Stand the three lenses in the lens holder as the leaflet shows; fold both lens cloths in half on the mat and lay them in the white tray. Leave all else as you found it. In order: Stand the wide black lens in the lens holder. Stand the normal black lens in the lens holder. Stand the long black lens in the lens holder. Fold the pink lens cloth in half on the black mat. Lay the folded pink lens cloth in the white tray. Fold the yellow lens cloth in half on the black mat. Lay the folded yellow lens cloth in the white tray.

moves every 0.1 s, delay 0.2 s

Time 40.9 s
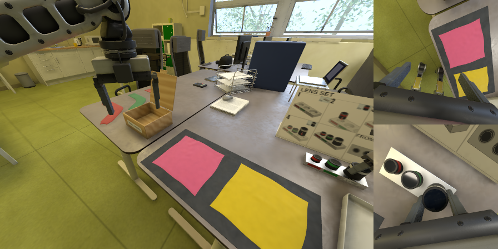C535 R669609327497598521599500511049e622531267 L463538328500600499596500528110e415506278

hold
R500501500500500500515
R500501500500500500513
hold
hold
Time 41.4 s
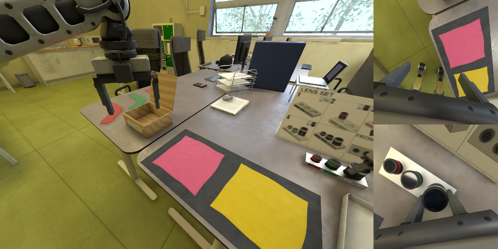C535 R669609327497598521599500511064e622531267 L463538328500600499596500528110e415506278

R500499500
R500494500
R500488500500500500505
R500478499
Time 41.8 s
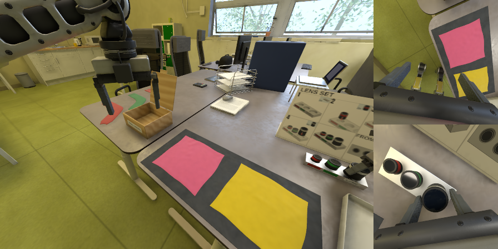C535 R669608327497598521599500511062e622531267 L463538328500600499596500528110e415506278

R497471499500499500500 L499501499e499496498
R489473498500498500500 L496503498500498500500e494496495
R478480497500496500500 L493506496500496500495e491496494
R464490494499493499500 L488510494500494500500e486496491
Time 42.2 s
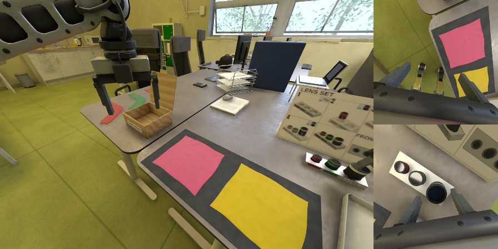C535 R667598326497598521599500513067e623526261 L463539328500600499596500529110e414505278

R454498493499491499500 L485513492500493500496e482497489
R449501492499490499500 L483515491500492500500e480500488
R447502492499490500503 L483516491500491500497
R447503491499490500500 L483516491500491500500
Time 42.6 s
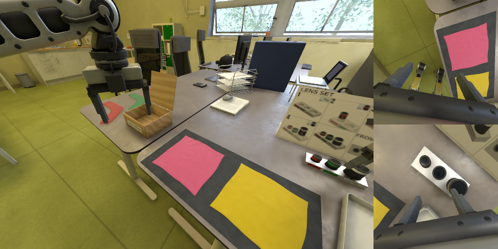C535 R649595323497598519597498525067e624518249 L457544325500600500592501539101e407504273

R447503491499490500497 L483515491500492500497
R447503492498491500500 L483515491500492500500
R448503492498491499495 L483515492500491500496
R448503492499490499500 L483515492499491500500
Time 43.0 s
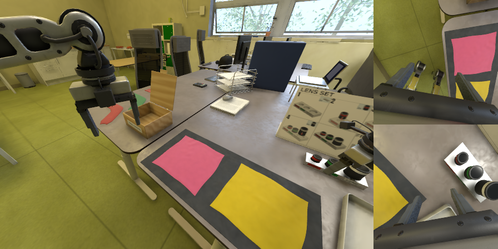C535 R626596320495598517592498539064e623513244 L449551321500600500586500551095e399507269

R448503491499490500500 L483516491499492500497
R448503491499490500500e501504504 L483516491500492500500
R448503492499490499497 L482515491500491500496
R447503492499490499507 L482514491500491500500
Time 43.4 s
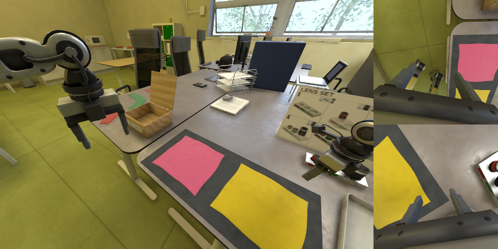C535 R603598316495599515585497552062e623513244 L441558317500600499579501562088e392511264

R448503491498490499500 L483515491500492500497
R448503491499490500500 L483516491500492500500
R449503491499491500500 L482516492500491500496
R448502492499491499500 L482515492500491500500
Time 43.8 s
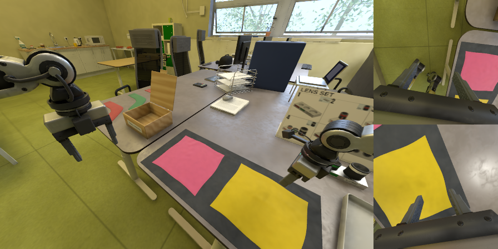C535 R580599312494599513576496564059e624517252 L434565313500600499570500572081e386514258

R448502492499490499496 L482515491500492500497
R448503492499490499500 L483515491500492500500
R448503492498490499500 L483515491500491500496
R448504492498490499500 L483515491500491500500
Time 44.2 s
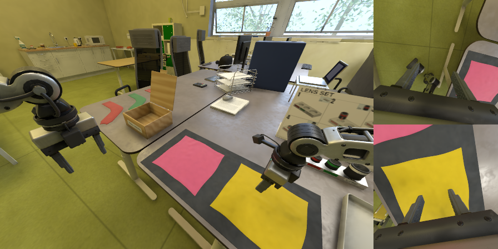C535 R557600309494599510566496575055e621529269 L426572309500600500560500580074e381518252

R448504492499490499497e469538548 L483515491500492500497e492504485
R448504491499491499507 L483515491500492500500
R449503491499491499500 L483515491500491500496
R449503490499490499500 L482516491500491500500
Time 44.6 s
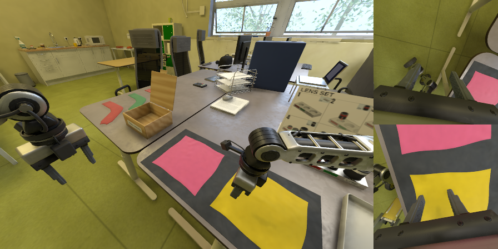C535 R534602305495600508555496584052e608546290 L418578305500600500549500587067e377520245

R448503491499490499497 L483516491500492500497
R448503491499490499507 L483515491500492500500
R448502492499490499500 L483515491499491500497
R448502491499490500500 L483515491500491500500
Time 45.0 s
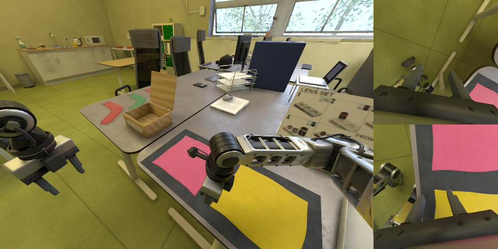C535 R512603301496600505541497591049e585558305 L410585302501600500537500593060e374524239

R448503491499490500500 L483515492500492500496
R448503491499490499500 L483515491500492500500
R449503491499490499496 L483516491500491500497
R449502492499491500500e447497503 L483516491500491500500
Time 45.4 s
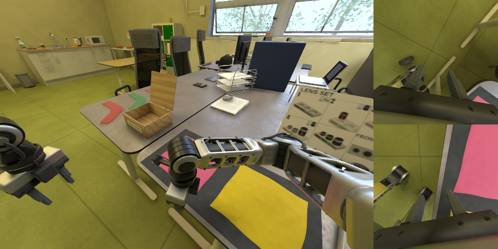C535 R489604297497600503527498596049e559563311 L403592298501600499525500597053e372527233

R448502492499491500500 L483516491500492500496
R448502492499490499500 L483515491500492500500
R449502491499490499497 L483515490500491500497
R451502492499491500507 L483514491500492500500
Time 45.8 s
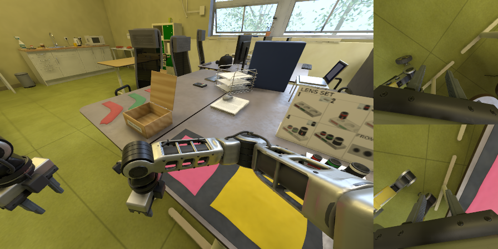C535 R466605294499600501513499599045e535561311 L395599294501600499512501599046e371529227

R455502492499491500500 L485513492500493500500
R467502495500493500500 L489510494500494500500
R479501497500496501500 L493506496e499498497
R491500499 L497503499500499501500
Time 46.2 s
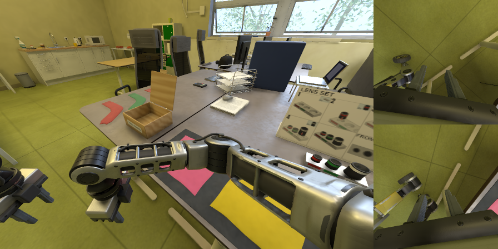C535 R447606291501600499500501600042e517559305 L389604290501600500500500600043e370531222

R497500500 L500501500500499500503
hold
L500500500500500500500
L500499500500500500496
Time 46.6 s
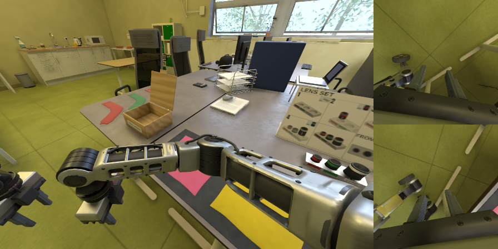C535 R445606290500600499499501600042e515558304 L388605290501600499499501600046e370530222

hold
L500500500
hold
hold
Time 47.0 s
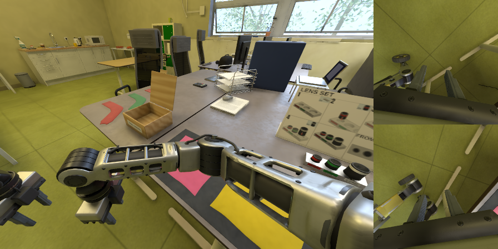C535 R445606290500600499499501600042e515558304 L388605290501600499499501600042e370530222

B499500496
B498500484
B496500467
R501500501 L501500501 B494500451
B493500440
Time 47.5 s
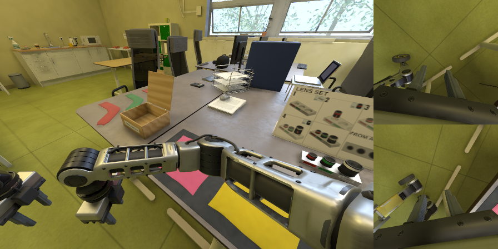C535 R445606290500600499499501600042e515558304 L388605290501600499499501600042e370530222

L501499501 B492501435
L500500501 B492501436
B493500441
B494500452
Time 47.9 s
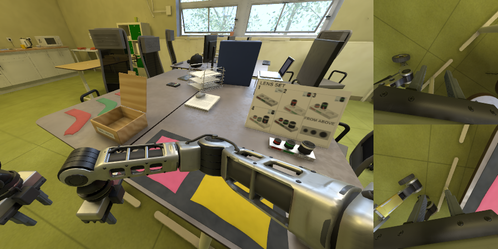C535 R445606291499600499499501600042e516558304 L388605290501600499499501600042e370530223

B496500466
L499500499 B498500483
L499500499
L499500499
